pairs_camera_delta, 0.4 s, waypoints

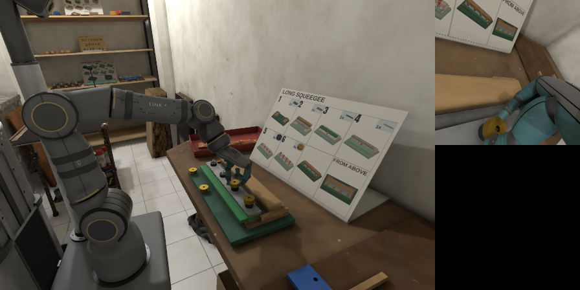R 61 107 630, 4 92 40, 87 16 -46, 18, tips 12 8 105, 15 40 101, 5 38 52. Base. Camera 1280, -5 -91 -40

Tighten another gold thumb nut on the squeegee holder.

position x=+31 y=+8 z=-20 rotation rx=-0.1 ry=-1.4 rz=-1.2 grip=-15 thumb thumb_x=+5 thumb_y=+45 thumb_z=-15 index index_x=+2 index_y=-13 index_z=-8 middle middle_x=+0 middle_y=+0 middle_z=+0 | base forward=+0 left=+0 turn_left=+0.0
